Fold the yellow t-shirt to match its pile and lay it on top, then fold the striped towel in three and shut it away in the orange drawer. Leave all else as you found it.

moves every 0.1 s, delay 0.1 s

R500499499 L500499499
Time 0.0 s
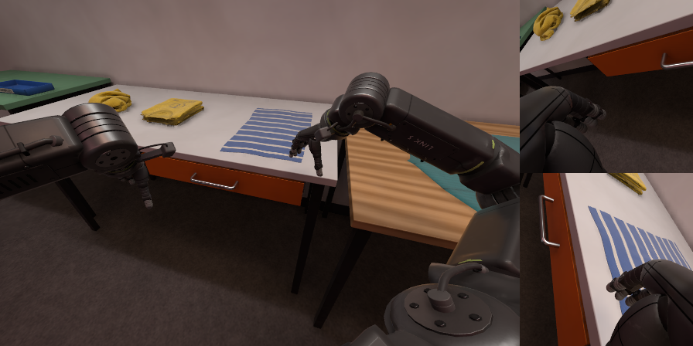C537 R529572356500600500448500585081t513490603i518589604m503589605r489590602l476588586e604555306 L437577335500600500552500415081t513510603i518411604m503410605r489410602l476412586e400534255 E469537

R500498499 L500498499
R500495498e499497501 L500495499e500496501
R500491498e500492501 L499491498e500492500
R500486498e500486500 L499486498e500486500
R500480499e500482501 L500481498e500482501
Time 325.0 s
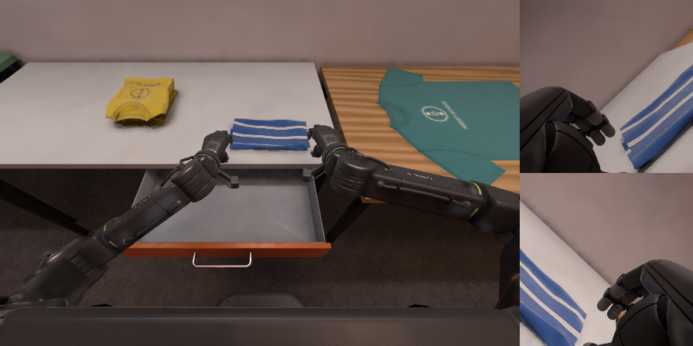C555 R538608355495587548490451587032t513517604i518562605m504562605r489562602l476563592e611576281 L478613355508587549487550414036t512485604i518437605m504436606r490436602l477434591e411608272 E500554

R500504552482501498500 L507496552481498503500e526472555
R500505552482501498500 L506497553481497503500e530470551
R500507551482501498500 L505497551481497503500e535471547
R500508548482501498500 L505497548482497502500e537470542
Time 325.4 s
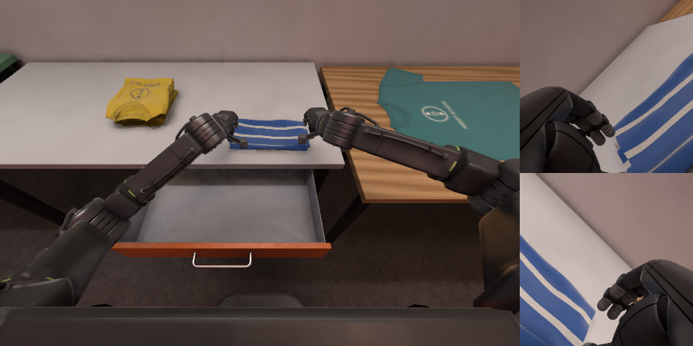C555 R538610373497596528490472596032t513517604i518562605m504562605r489562602l476563592e602571292 L480613373503596528488528405036t512485604i518437605m504436606r490436602l477434591e421598290 E500554

R500510543484501499500 L504500544484498502500
R500511538486501499500 L503503542486499502500
R500513534488500499500 L502509539487500502500
R501514532488500498500 L502513537488500501500e539467526
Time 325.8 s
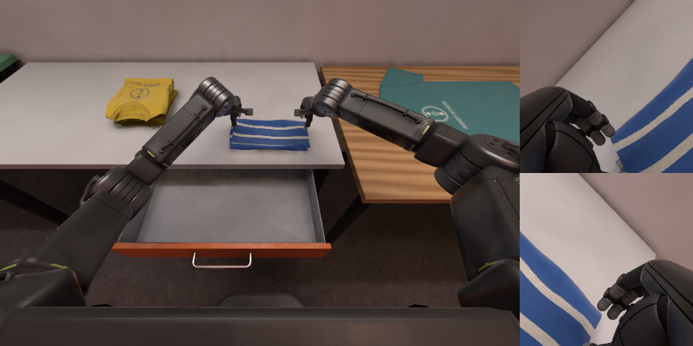C555 R538615387499600508491491599032t513517604i518562605m504562605r489562602l476563592e589569302 L481614388501600509489509401036t512485604i518437605m504436606r490436602l477434591e433588301 E500554

R501517529488500498500 L502518534488499501500e544464523
R500518525489501498500 L500519530489499502500
R499513516493500499500 L500514518
L499506507497500501500
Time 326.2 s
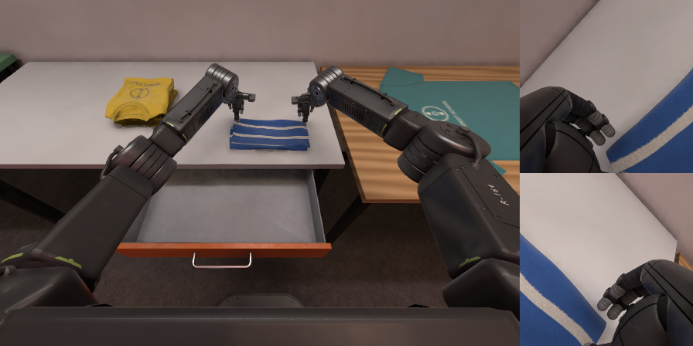C555 R538621396500600494491506599032t513517604i518562605m504562605r489562602l476563592e575568308 L482620398500600495489495401036t512485604i518437605m504436606r490436602l477434591e448576308 E500554

R501501500500500499500
hold
hold
hold
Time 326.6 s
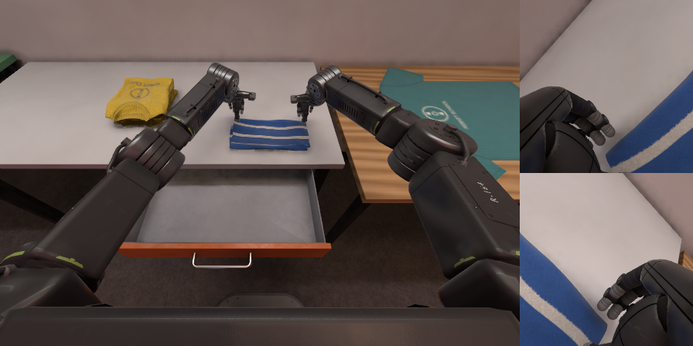C555 R538621396501600494491506599032t513517604i518562605m504562605r489562602l476563592e574568308 L481621399500600494489494401036t512485604i518437605m504436606r490436602l477434591e449575309 E500554

L500500498
L500500497
L500500496
hold
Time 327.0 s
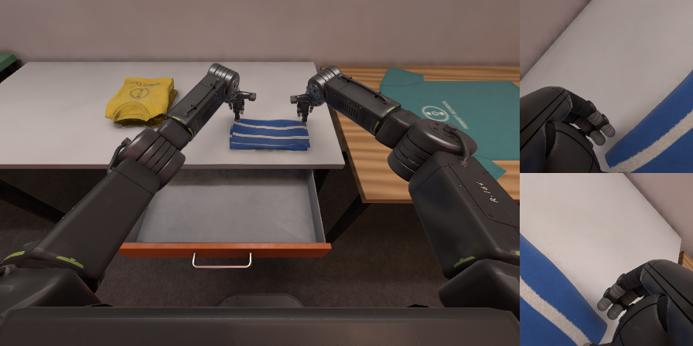C555 R538621396501600494491506599032t513517604i518562605m504562605r489562602l476563592e574568308 L482621399499600494489494401036t512485604i518437605m504436606r490436602l477434591e449575309 E500554

R499499498
hold
hold
R498501501t500494500i500506500m500506500r500507500l500507500 L499501500t500505501i500494500m500495500r500495500l500497500
R497503503t500488500i500512500m500512500r500512500l500512500 L498503502t500511501i500489500m500489500r500489500l500490500
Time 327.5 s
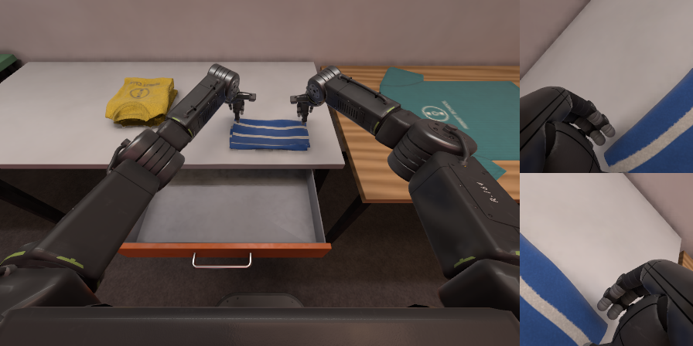C555 R538621397501600494491506599034t513516604i518563605m504563605r489563602l476565592e573568308 L481621399499600494489494401038t512486604i518436606m504436606r490435602l477433591e449575309 E500554

R497505504t500486500i500514500m500514500r500514500l501513499 L498505503t500512500i500488500m500488500r500488500l500489499
R497506503 L498506502l500493499
R499506501 L499506500l500497499
R499506500m500501500l500501500 L499506499
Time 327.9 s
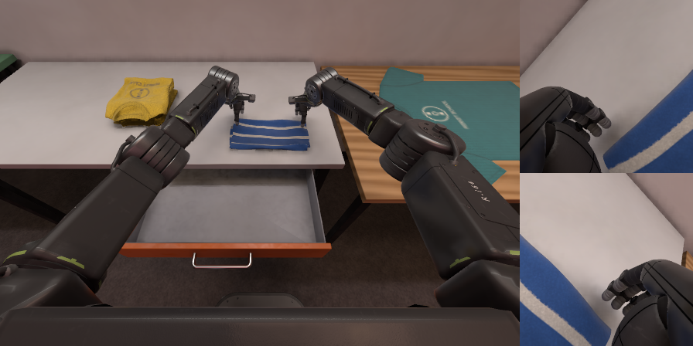C555 R537624398501600494491506599061t513503604i518576605m504577605r489577602l477578591e570569309 L481624401500600494489494401061t512497604i518424606m504424606r490423602l477423591e453574309 E500554

R499507499 L499506498
R500507498 L500507497
R500508498 L500508497
R500508498 L500509497
